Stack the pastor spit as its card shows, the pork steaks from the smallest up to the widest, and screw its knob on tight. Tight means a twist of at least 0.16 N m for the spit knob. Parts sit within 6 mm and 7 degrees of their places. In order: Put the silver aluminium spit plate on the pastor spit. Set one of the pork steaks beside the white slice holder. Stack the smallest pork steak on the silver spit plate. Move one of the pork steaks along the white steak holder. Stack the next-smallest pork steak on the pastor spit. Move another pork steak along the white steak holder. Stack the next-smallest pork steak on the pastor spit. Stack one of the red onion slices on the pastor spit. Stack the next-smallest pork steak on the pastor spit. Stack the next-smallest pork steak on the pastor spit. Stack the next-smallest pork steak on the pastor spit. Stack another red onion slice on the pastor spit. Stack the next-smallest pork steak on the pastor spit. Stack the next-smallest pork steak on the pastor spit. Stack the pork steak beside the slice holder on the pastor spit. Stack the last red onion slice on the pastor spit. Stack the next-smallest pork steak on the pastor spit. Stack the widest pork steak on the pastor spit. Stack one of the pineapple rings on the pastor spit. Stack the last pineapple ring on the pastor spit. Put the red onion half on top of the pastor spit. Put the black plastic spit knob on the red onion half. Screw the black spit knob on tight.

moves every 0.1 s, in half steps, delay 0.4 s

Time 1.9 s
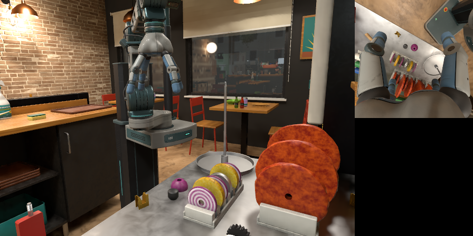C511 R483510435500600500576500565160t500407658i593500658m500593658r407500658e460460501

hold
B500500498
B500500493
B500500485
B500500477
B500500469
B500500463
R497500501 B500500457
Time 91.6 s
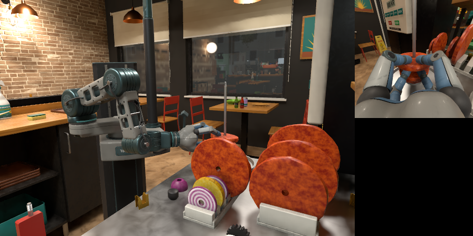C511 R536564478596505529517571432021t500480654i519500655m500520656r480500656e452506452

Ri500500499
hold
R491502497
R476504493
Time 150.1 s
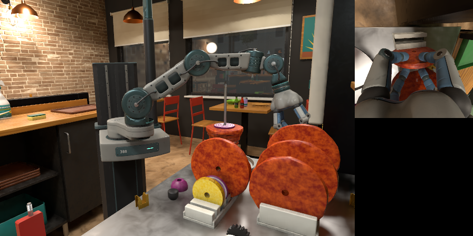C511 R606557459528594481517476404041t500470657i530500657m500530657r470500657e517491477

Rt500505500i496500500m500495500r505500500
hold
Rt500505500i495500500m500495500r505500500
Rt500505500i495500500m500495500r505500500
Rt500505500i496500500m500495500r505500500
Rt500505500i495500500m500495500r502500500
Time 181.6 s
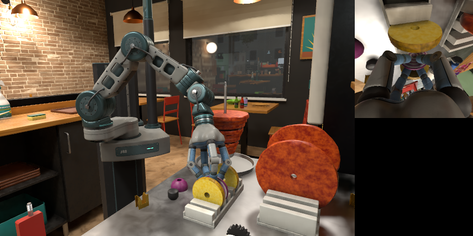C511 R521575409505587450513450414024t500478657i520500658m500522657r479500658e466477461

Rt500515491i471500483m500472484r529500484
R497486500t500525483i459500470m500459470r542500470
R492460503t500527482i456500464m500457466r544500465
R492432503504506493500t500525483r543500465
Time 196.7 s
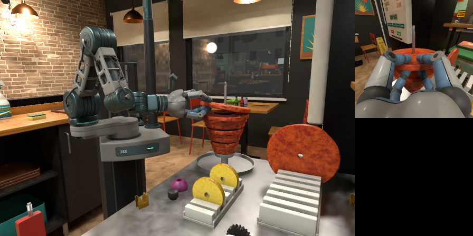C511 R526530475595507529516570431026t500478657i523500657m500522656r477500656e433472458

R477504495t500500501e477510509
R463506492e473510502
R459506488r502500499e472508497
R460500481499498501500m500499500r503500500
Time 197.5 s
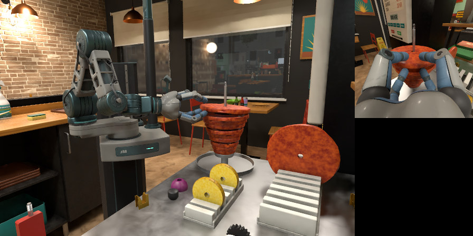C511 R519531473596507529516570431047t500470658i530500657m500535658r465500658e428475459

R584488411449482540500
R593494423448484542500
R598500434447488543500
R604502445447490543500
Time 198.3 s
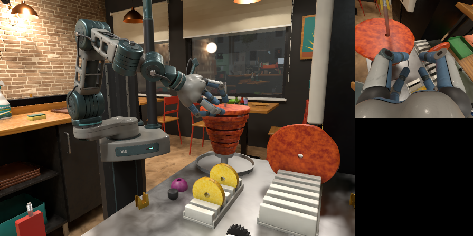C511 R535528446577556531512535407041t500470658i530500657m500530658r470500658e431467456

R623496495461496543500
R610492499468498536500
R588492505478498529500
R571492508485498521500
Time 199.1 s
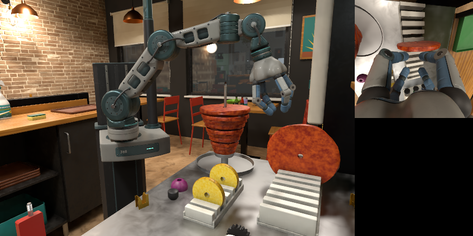C511 R580528435529595491517485403041t500470658i530500657m500530658r470500658e492478459

hold
hold
hold
R501504499
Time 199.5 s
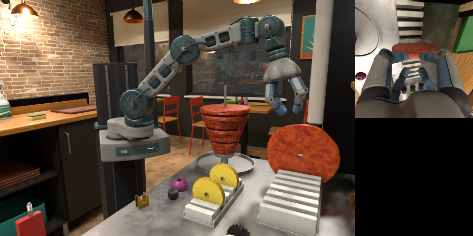C511 R588530436522597487519482403041t500470658i530500657m500530658r470500658e507480466

R504524496
R508546494
R511558489
R513556490
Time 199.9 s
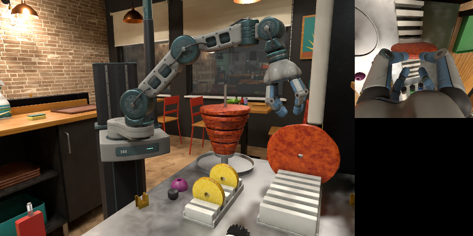C511 R588531436522597486519482404041t500470658i530500657m500530658r470500658e507480466

R510546493
R507532496
R503516497
hold
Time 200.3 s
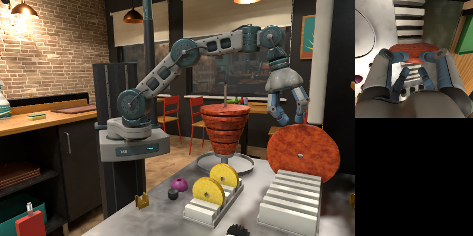C511 R590539434522597485519481404041t500470658i530500657m500530658r470500658e508484464

R500500500
hold
hold
Rt500506500i495500500m500495500r505500500
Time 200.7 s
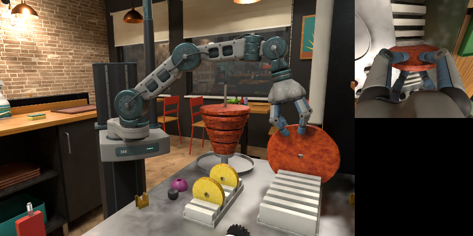C511 R591546433522597486519481404041t500470658i530500657m500530658r470500658e508487462

hold
Rt500506500m500495500r505500500
Rt500506500i495500500m500495500r505500500
Rt500506500i495500500m500495500r505500500
Rt500501499m500495500r502500500
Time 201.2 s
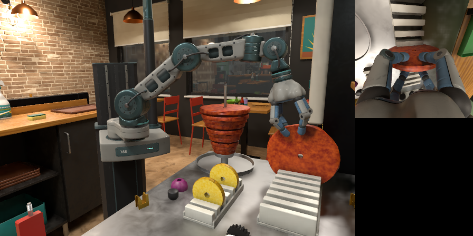C511 R591546433522596486519481404036t500473658i528500657m500528658r472500658e508487462

Rt500500499i495500500m500500499r500500499
Rt500509496i491500496m500490495r511500495
R499486501t500521490i475500485m500472484r529500484
R494460503t500530482i461500472m500458471r542500471
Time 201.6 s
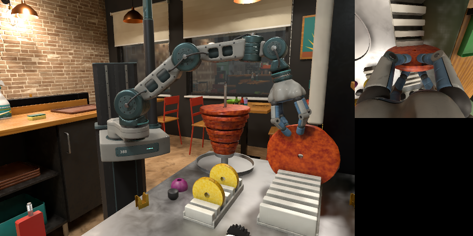C511 R591546433522596486519481404027t500478658i523500658m500523658r476500658e508487462

R489434506501502499500t500531480i459500468m500456467r544500467
R477422509503506497500
R468432510506512491500
R458458512511522486500e422476480
R453476513520528477500e401482461
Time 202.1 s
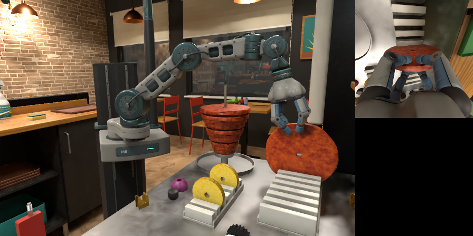C511 R591544433521597486519482403021t500481657i520500656m500521657r479500657e508486462

R461476517525528469500
R471464527532524459500
R478450534538520450500
R479438538540514444500
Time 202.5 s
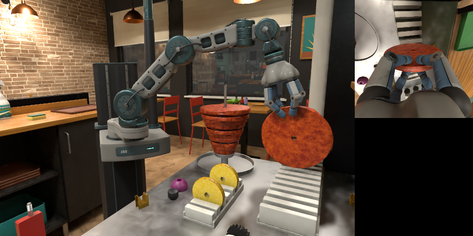C511 R585531436526596488509485402020t500481656i519500656m500520657r479500657e500480462

R476432541543510442500
R469430546543506442500
R458428549543504442500
R440430553543502442500
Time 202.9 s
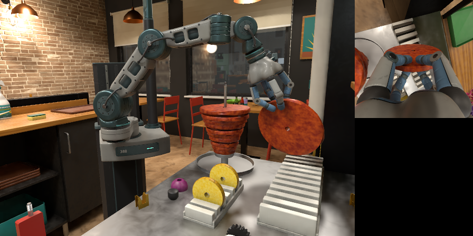C511 R580525440549587500489506401020t500481656i519500656m500520657r480500657e478475455

R417434559543500442500
R396444560540498444500
R383456559536498452500
R376472555531498460500
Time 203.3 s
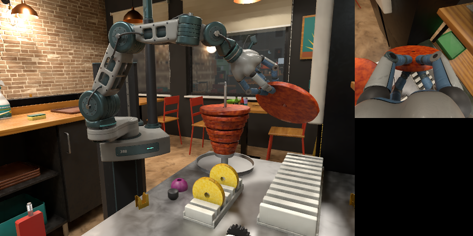C511 R575511450579559518492538408020t500481656i519500656m500520657r480500656e455469456

R373484552525498466500
R375494548521500470500
R383504542517500477500e452504532
R415512535511500483500
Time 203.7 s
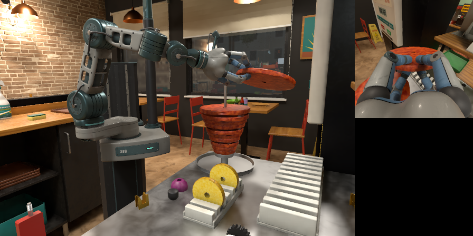C511 R555500462593521529510562422020t500481656i519500656m500520656r480500656e433465463

R462518524508500489500
R496516513
hold
R499498504501498496500
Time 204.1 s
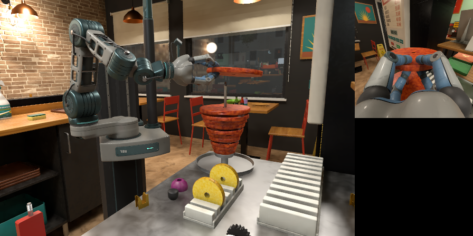C511 R529498471596499529521570431020t500481657i519500656m500520656r480500656e418463472

Rt500529482i459499468m499459469
R501498499501498496500
hold
R499496501501500496500
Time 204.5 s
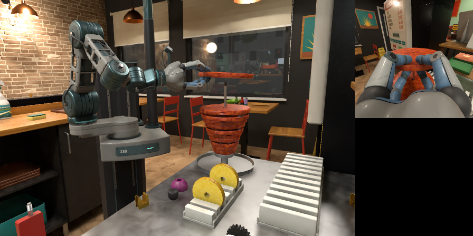C511 R525502475596495529524571434020t500481657i519500656m500520656r480500656e418464472

R499496501
hold
R500500500501500496500
R499512499501500499500
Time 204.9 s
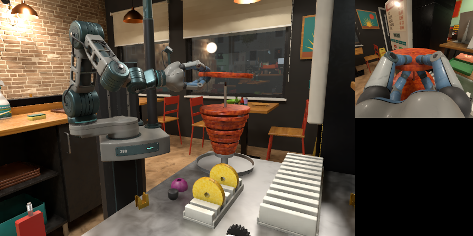C511 R525502475595494530525571434020t500481657i519500656m500520656r480500656e419465471

R499524499501500501500
R500532497i459499467m499459468r542499468
R500532500i459499467m499459469r542499469
R500532500500500497500i459499467m499459469r542499469
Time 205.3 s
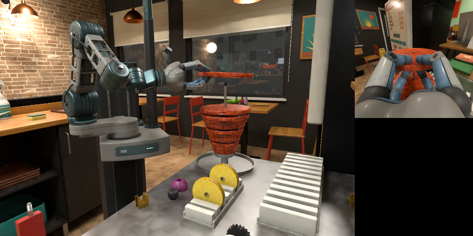C511 R525502475595494529525571434020t500481657i519500656m500520656r480500656e419465471

R500534500i459499467m499459469r542499469
R500548500499500501500i459499467m499459469r542499469
R500558500499500504500i459499467m499459469r542499469
R499556501i459499467m499459469r542499469
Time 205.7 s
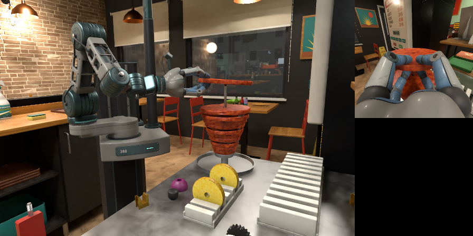C511 R524508474596496529523571434020t500481657i519500656m500520656r480500656e422467468

R500542500i459499467m499459469r542499469
R500522500i459499467m499459469r542499469
Ri459499467m499459469r541498469
Ri459498466m499459469r541498468
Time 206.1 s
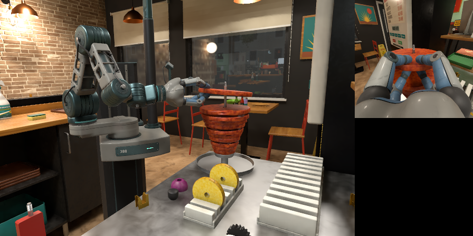C511 R524518474596499529521571433020t500481657i519500656m500520656r480500656e427471463

Ri459498466m499459469r541498468
Ri459498466m499459469r541498469
R500498500500500500500t500516492i476499486m499477487r523499487
Rt500501500i500500501m500501500r500500501
